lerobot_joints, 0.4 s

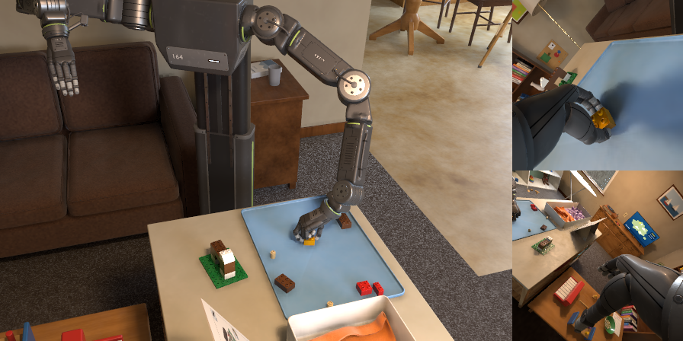R joints 116 75 -98 125 -84 64 -165, 440 -225 478, 0 0 -100, 79 61 0, 81, tips 13 -10 103, 18 89 104, 3 90 105, -11 90 102, -24 88 86. L joints 34 66 -86 66 147 -43 -120, 350 416 21, 0 0 -100, -28 96 0, 30, tips 13 -18 104, 20 -60 105, 5 -60 105, -8 -34 55, -18 -32 50. Torso joints 890. Base. Camera 1500 554 1054, -80 -21 -57, -26 96 1
{"right_j1.pos": 116.1, "right_j2.pos": 75.1, "right_j3.pos": -98.2, "right_j4.pos": 125.5, "right_j5.pos": -83.8, "right_j6.pos": 63.9, "right_j7.pos": -164.9, "right_grip.pos": 100, "right_thumb_x.pos": 12.5, "right_thumb_y.pos": -10.3, "right_thumb_z.pos": 103.3, "right_index_x.pos": 17.7, "right_index_y.pos": 89.0, "right_index_z.pos": 104.3, "right_middle_x.pos": 3.3, "right_middle_y.pos": 89.5, "right_middle_z.pos": 105.3, "right_ring_x.pos": -10.5, "right_ring_y.pos": 89.9, "right_ring_z.pos": 102.2, "right_little_x.pos": -23.7, "right_little_y.pos": 87.9, "right_little_z.pos": 85.7, "left_j1.pos": 33.7, "left_j2.pos": 66.1, "left_j3.pos": -85.5, "left_j4.pos": 65.5, "left_j5.pos": 146.7, "left_j6.pos": -43.0, "left_j7.pos": -120.3, "left_grip.pos": 37, "left_thumb_x.pos": 12.9, "left_thumb_y.pos": -17.9, "left_thumb_z.pos": 104.5, "left_index_x.pos": 20.0, "left_index_y.pos": -59.9, "left_index_z.pos": 105.2, "left_middle_x.pos": 5.2, "left_middle_y.pos": -60.4, "left_middle_z.pos": 105.0, "left_ring_x.pos": -8.4, "left_ring_y.pos": -33.6, "left_ring_z.pos": 55.3, "left_little_x.pos": -18.1, "left_little_y.pos": -32.4, "left_little_z.pos": 49.7, "t1.pos": 890.1, "forward.pos": 0.0, "left.pos": 0.0, "turn_left.pos": 0.0}

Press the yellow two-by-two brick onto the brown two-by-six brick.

{"right_j1.pos": 116.1, "right_j2.pos": 75.1, "right_j3.pos": -98.2, "right_j4.pos": 125.4, "right_j5.pos": -83.8, "right_j6.pos": 63.9, "right_j7.pos": -164.9, "right_grip.pos": 100, "right_thumb_x.pos": 12.5, "right_thumb_y.pos": -10.3, "right_thumb_z.pos": 103.3, "right_index_x.pos": 17.8, "right_index_y.pos": 89.0, "right_index_z.pos": 104.3, "right_middle_x.pos": 3.3, "right_middle_y.pos": 89.5, "right_middle_z.pos": 105.3, "right_ring_x.pos": -10.6, "right_ring_y.pos": 89.9, "right_ring_z.pos": 102.2, "right_little_x.pos": -23.7, "right_little_y.pos": 87.8, "right_little_z.pos": 85.8, "left_j1.pos": 33.7, "left_j2.pos": 66.1, "left_j3.pos": -85.5, "left_j4.pos": 65.5, "left_j5.pos": 146.7, "left_j6.pos": -43.0, "left_j7.pos": -120.3, "left_grip.pos": 14, "left_thumb_x.pos": 15.8, "left_thumb_y.pos": -49.9, "left_thumb_z.pos": 92.9, "left_index_x.pos": 17.8, "left_index_y.pos": -41.6, "left_index_z.pos": 100.1, "left_middle_x.pos": 4.5, "left_middle_y.pos": -44.1, "left_middle_z.pos": 98.9, "left_ring_x.pos": -8.4, "left_ring_y.pos": -33.6, "left_ring_z.pos": 52.3, "left_little_x.pos": -17.5, "left_little_y.pos": -33.2, "left_little_z.pos": 46.2, "t1.pos": 890.1, "forward.pos": 0.1, "left.pos": 0.0, "turn_left.pos": 0.0}
